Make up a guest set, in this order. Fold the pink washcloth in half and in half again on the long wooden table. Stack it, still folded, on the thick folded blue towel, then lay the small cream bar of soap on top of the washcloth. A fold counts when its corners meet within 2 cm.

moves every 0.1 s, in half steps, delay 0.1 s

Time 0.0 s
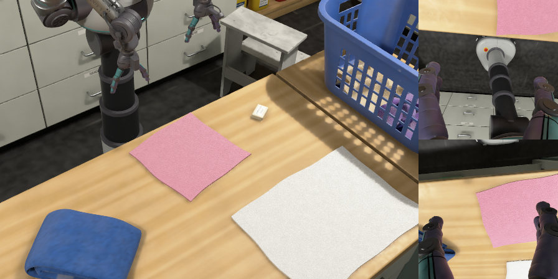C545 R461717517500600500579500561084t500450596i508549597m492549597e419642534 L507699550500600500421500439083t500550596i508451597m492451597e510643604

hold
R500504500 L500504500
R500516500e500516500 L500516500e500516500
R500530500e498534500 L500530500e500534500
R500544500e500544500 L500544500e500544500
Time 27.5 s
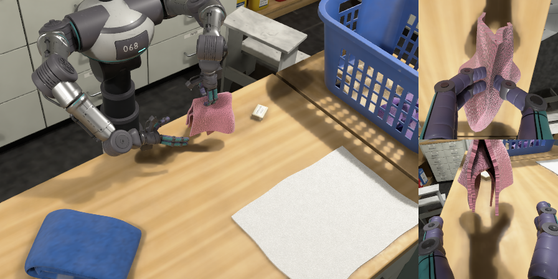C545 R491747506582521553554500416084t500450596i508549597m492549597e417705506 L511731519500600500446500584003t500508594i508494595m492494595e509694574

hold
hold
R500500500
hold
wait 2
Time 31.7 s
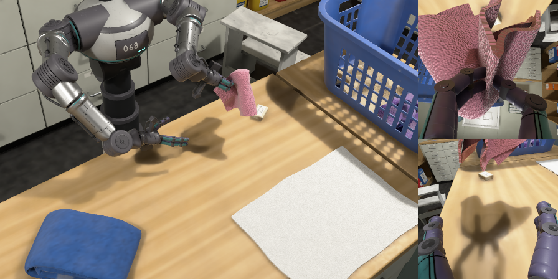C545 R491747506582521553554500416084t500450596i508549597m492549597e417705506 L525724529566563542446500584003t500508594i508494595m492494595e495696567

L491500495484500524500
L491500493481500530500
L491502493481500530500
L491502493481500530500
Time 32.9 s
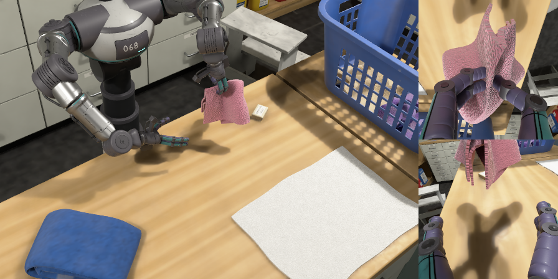C545 R491747506582521553554500416084t500450596i508549597m492549597e417705506 L518725524513599508446500584002t500508594i508494595m492494595e508690576

L491502495483500528500e530508517
L494500497490500517500e517506512
hold
L500500500
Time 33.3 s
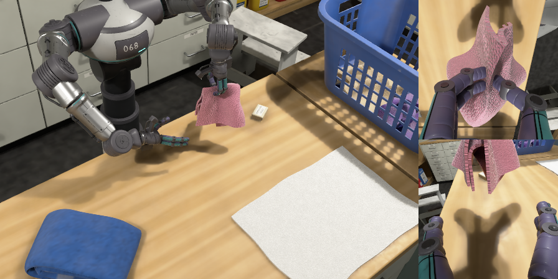C545 R491747506582521553554500416084t500450596i508549597m492549597e417705506 L517726523500600500446500584002t500508594i508494595m492494595e512692578

hold
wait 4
R503498508i500499500m500499500
R506496515500498500500t500504500i500496500m500495500
R508494517t500508500i500492500m500492500
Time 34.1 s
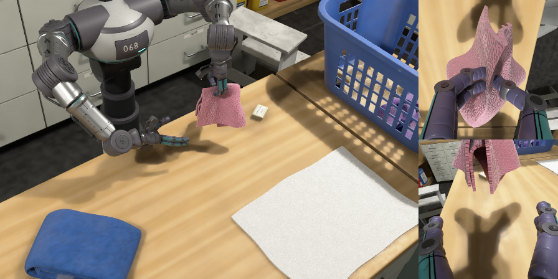C545 R491747507582521553554500416084t500451597i508548597m492547597e417705506 L517726523500600500446500584002t500508594i508494595m492494595e512692578

R508494517t500510500i500490500m500490500
R508494515t500510499i500490499m500490500
R508494515500498500500t500508499i500490499m500490500
R508494515t500507500i500490500m500489500
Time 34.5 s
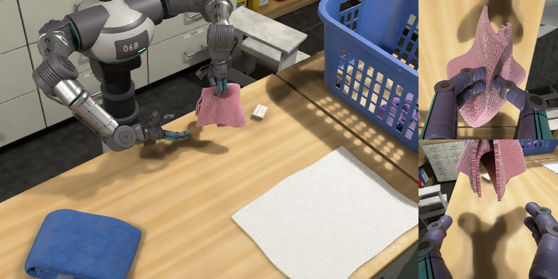C545 R493746510582521554555500416063t500462596i508536597m492536597e418703506 L517726523500600500446500584002t500508594i508494595m492494595e512692578

R506496515t500506500i500489500m500489500
R506496515t500506500i500489500m500490500
R506496515500498500500t500506500i500495500m500495500
R505494513t500507500i500496500m500496500
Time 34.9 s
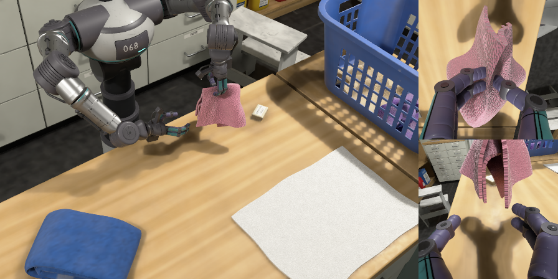C545 R494745513581521554556500417044t500470596i508524597m492524597e419703507 L517726523500600500446500584002t500508594i508494595m492494595e512692578

R505496513t500502500i500499500m500499500
R505496513t500505499i500492499m500492499
R507496513t500501500i500499500m500499500
R507494513500498500500t500504500
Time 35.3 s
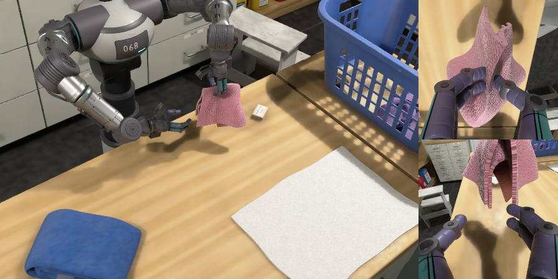C545 R496744516581521555556500417033t500475596i508519597m492519597e419702507 L517726523500600500446500584002t500508594i508494595m492494595e512692578

R505496511m500502500
R503498508i500501500
hold
hold
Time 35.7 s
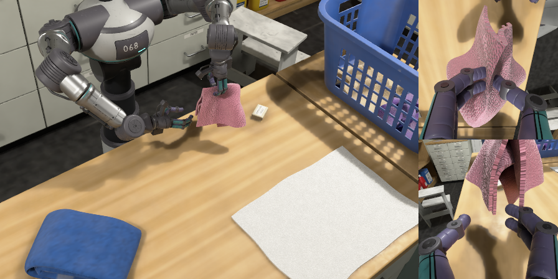C545 R497744518580521556557500418032t500478596i508521597m492521597e420702507 L517726523500600500446500584002t500508594i508494595m492494595e512692578

hold
R517500512
R537500522e533502508
R543502526e540502512
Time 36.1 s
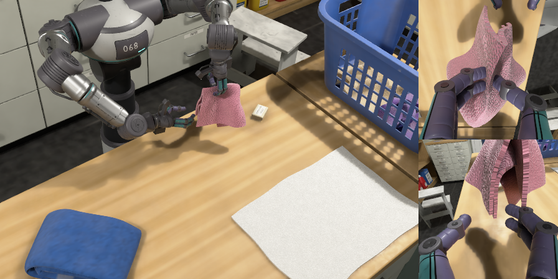C545 R502744521580521556557500418032t500478596i508521597m492521597e423702508 L517726523500600500446500584002t500508594i508494595m492494595e512692578

R541502526
R539502524
R535502522
R522500514
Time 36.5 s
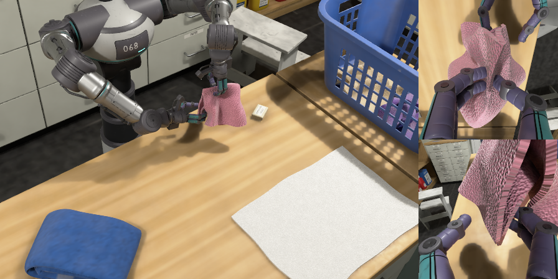C545 R509745525580521556557500418032t500478596i508521597m492521597e430703511 L517726523500600500446500584002t500508594i508494595m492494595e512692578

hold
hold
hold
hold
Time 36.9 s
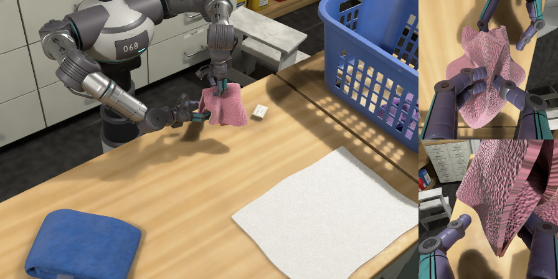C545 R510745526580521556557500418032t500478596i508521597m492521597e431704511 L517726523500600500446500584002t500508594i508494595m492494595e512692578

Rt500503500i500497500m500497500
Rt500505500i500495500m500495500
Rt500505500i500495500
Rt500505500i500495500m500495500
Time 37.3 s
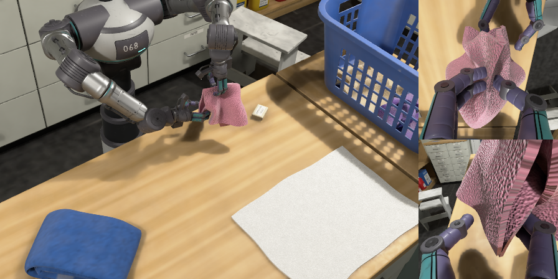C545 R510745526580521556557500418024t500482596i508517597m492517597e431704511 L517726523500600500446500584002t500508594i508494595m492494595e512692578

Rt500505500i500495500m500495500
Rt500505500i500495500m500495500
Rt500505500i500495500m500495500
Rt500505500i500495500m500495500
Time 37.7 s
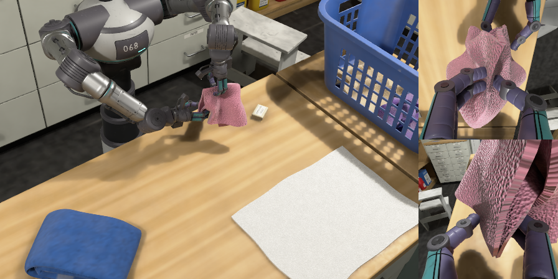C545 R510745526580521556557500418013t500488596i508512597m492512597e431704511 L517726523500600500446500584002t500508594i508494595m492494595e512692578

Rt500505500i500495500m500495500
Rt500505500i500495500m500495500
R500500502t500506500i500494500m500495500
Rt500507499i500493499m500494500
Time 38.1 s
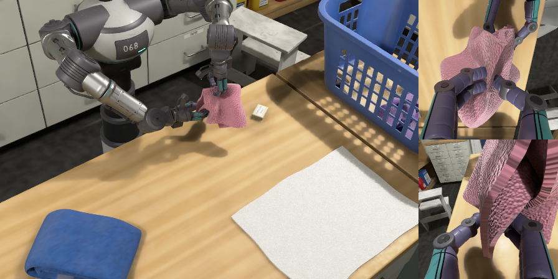C545 R510745526580521556557500418007t500491597i508509598m492508597e431704511 L517726523500600500446500584002t500508594i508494595m492494595e512692578

Rt500508499i500492499m500493500
Rt500504498i500491498m500492499
Ri500496498m500490498
Rt500513495i500491496m500491496
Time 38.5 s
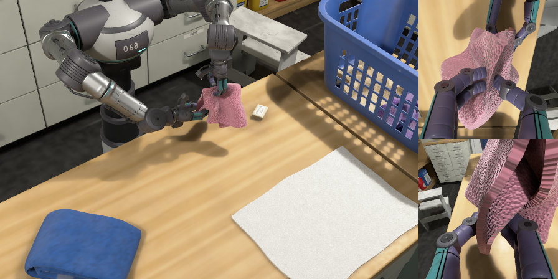C545 R510745526580521556557500418006t500489598i508507599m492505599e431704511 L517726523500600500446500584002t500508594i508494595m492494595e512692578

Rt500521490i500486493m500487493
Rt500527485i500481490m500482489
hold
hold
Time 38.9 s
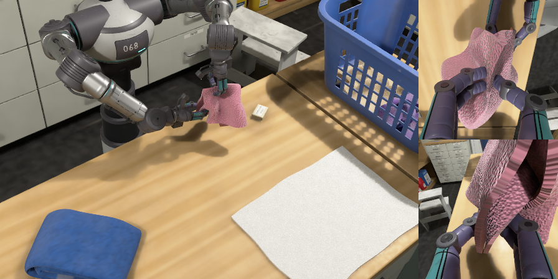C545 R510745526580521556557500418004t500491598i508507598m492505598e431704511 L517726523500600500446500584002t500508594i508494595m492494595e512692578

hold
hold
hold
hold
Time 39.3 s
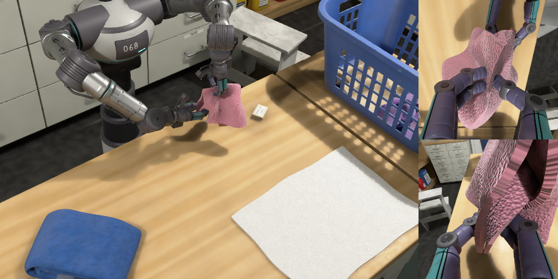C545 R510745526580521556557500418004t500491598i508507598m492505598e431704511 L517726523500600500446500584002t500508594i508494595m492494595e512692578

hold
hold
hold
hold
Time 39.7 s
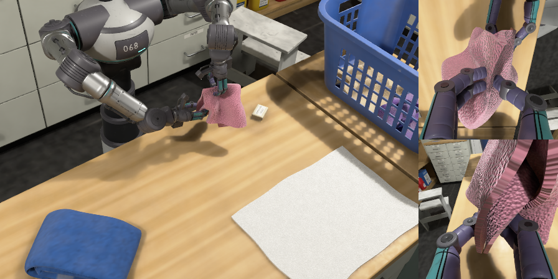C545 R510745526580521556557500418004t500491598i508507598m492505598e431704511 L517726523500600500446500584002t500508594i508494595m492494595e512692578

hold
hold
hold
hold
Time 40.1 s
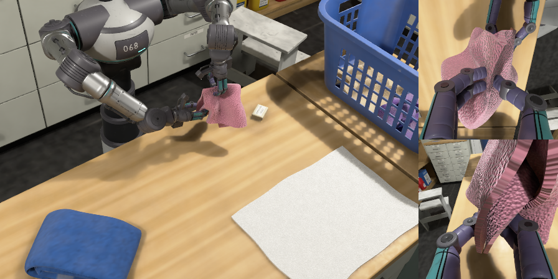C545 R510745526580521556557500418004t500491598i508507598m492505598e431704511 L517726523500600500446500584002t500508594i508494595m492494595e512692578

hold
hold
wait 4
R498492500511502509500 L502506498493500507500
R496484500522506518500 L505510493488498515500
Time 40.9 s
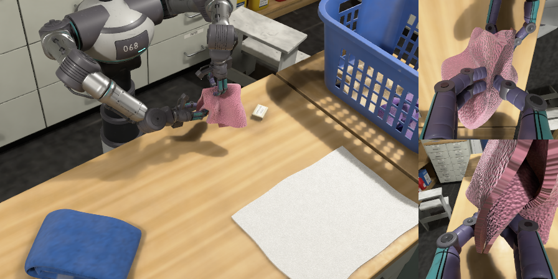C545 R510744526580521556556507417004t500491598i508507598m492505599e431703511 L517727523497600497446501584002t500508594i508494595m492494595e513692578

R494480501526508521500 L507512491486498520500
R494480501528508521500 L509514489486498520500
R494480501528508521500 L507514489486498520500
R494480501526508521500 L507514491486498520500
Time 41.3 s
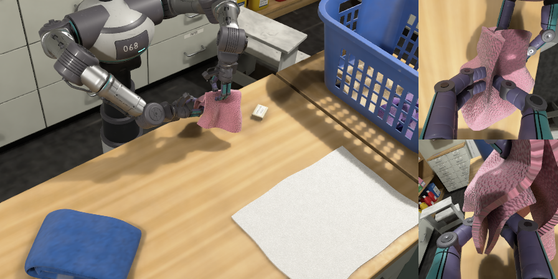C545 R509740526580522555549529418004t500491598i508507598m492505598e430698512 L519729520484598488444501583002t500508594i508494595m492494595e517695580

R494480503526508521500 L507514491488500519500
R494480503526508521500 L507514491488500519500
R494480501526508521500 L507512491486498520500
R494480501528508521500 L509514491486498520500
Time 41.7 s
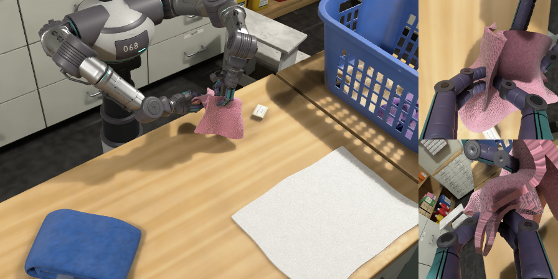C545 R507736526580524555538551423004t500491598i508509599m492505598e429694514 L520732518470593479444501583003t500508594i508494595m492494595e521699581

R494480501528510521500t500525485i500479489 L509514491486498520500
R494480501524508520500 L507514491488498517500
R496486502515504512500 L503510494491500511500
hold
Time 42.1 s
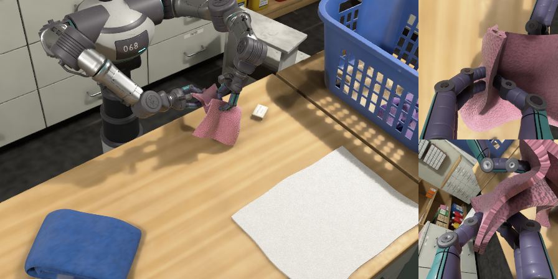C545 R506733526579526555525569432006t500492598i508512600m492505598e429690516 L521734516459586471443501582002t500508594i508494595m492494595e523703582

hold
hold
hold
R500498500 Lt500480488m500515492
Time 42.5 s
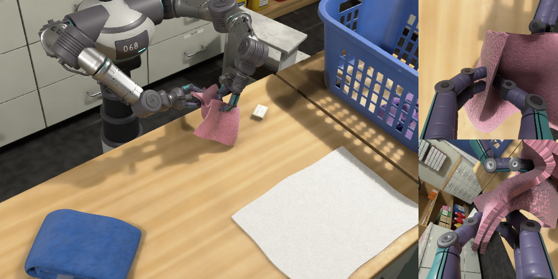C545 R506733526579526555525569432006t500492598i508512600m492505598e429690516 L521734516459586470443501582002t500508594i508494595m492494595e523703582

Lt500492497i500503499m500503499
Lt500516503i500481503m500481503
L500502500t500531503i500467502m500467502
Lt500534500i500467500m500468499
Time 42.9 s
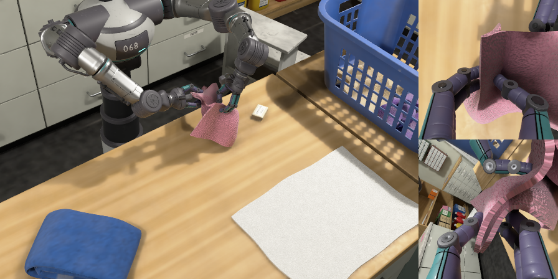C545 R507733526579526555525569432004t500492598i508508599m492505598e429690516 L521735516459586470443501582031t500521597i508480598m492479599e523703582

Lt500526497i500480498m500480498
Lt500509498m500492498
hold
Lt500499500i500499500
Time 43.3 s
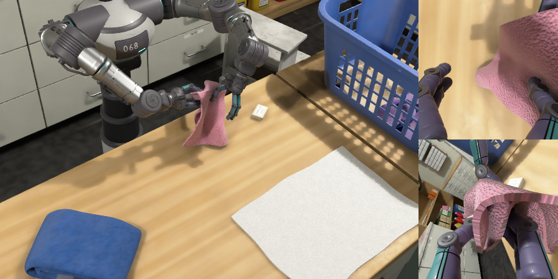C545 R506733526579526555525569432003t500492598i508507598m492506598e429690516 L521735516459586471443501582071t500542596i508460596m492460597e523703582

hold
hold
Lt500499500
hold
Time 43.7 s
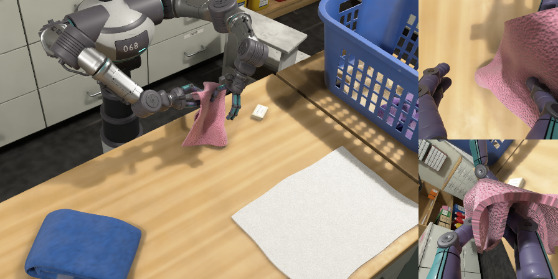C545 R506733526579526555525569432003t500492598i508507598m492506598e429690516 L521735516459586471443501582071t500542595i508459597m492460597e523703582

hold
hold
Lt500500501
hold
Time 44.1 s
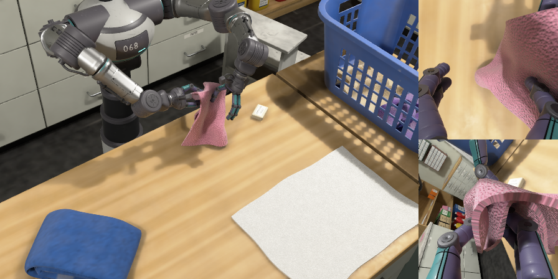C545 R506733526579526555525569432003t500492598i508507598m492506598e429690516 L521735516459586471443501582070t500541596i508460597m492460597e523703582

hold
R498496500502502502500 L500494502
R496490498509504509500 L502472504
R491484495518504514500 L507452505
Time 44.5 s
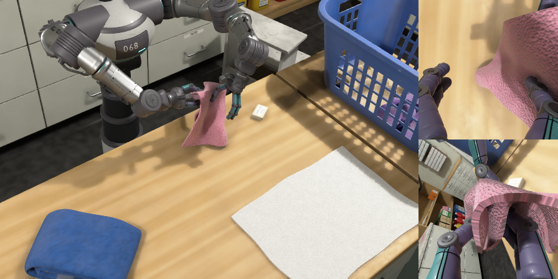C545 R506732526579526555522571433003t500492598i508507598m492506598e428689516 L522732517459586470443501582070t500541597i508460597m492460597e522702582

R491480493522506518500 L516452514498500502500
R491480493524506518500 L527466523495498509500
R491480493522506518500 L534482535488498517500
R489482493522506520500 L537494540480498524500
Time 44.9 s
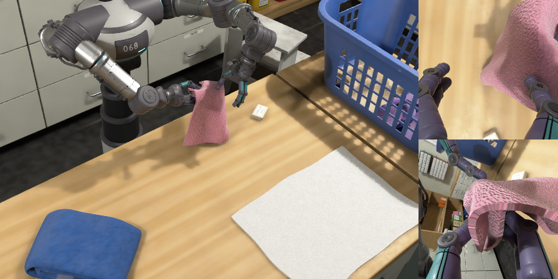C545 R504728524578527556510583446003t500492598i508507598m492506598e427686518 L527725521454582466442501581070t500541597i508460597m492460597e525700586

R489482495522506520500 L533500543479498528500e547530561
R491480495522506518500 L531500541479496528500
R491480493522508518500 L531500541479496528500
R491480493522508520500 L529502541479498528500
